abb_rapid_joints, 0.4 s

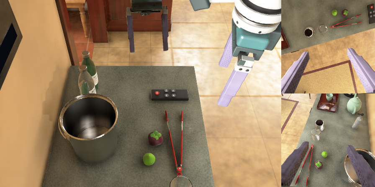R joints -33 38 37 115 -88 75 -64, 264 -285 434, 48 58 -66, 78 -63 2, 80. L joints 91 5 -73 77 -91 102 17, 350 -18 573, -2 -10 -99, -82 -57 7, 80. Torso joints 1006. Camera 703 122 946, -46 -46 -76, -71 71 0
T_ROB_R: MoveAbsJ [-33.3,38.2,37.0,114.7,-88.4,74.6,-64.3], vmax, fine, tool0;
T_ROB_R: g_MoveTo 80.0;
T_ROB_L: MoveAbsJ [90.5,5.4,-72.5,76.9,-90.7,102.0,16.6], vmax, fine, tool0;
T_ROB_L: g_MoveTo 80.0;
Set_torso [1006.2];

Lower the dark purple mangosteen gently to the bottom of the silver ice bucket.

T_ROB_R: MoveAbsJ [-33.2,35.4,33.3,113.8,-85.8,74.8,-70.5], vmax, fine, tool0;
T_ROB_L: MoveAbsJ [90.5,5.4,-72.5,77.0,-90.7,102.0,16.6], vmax, fine, tool0;
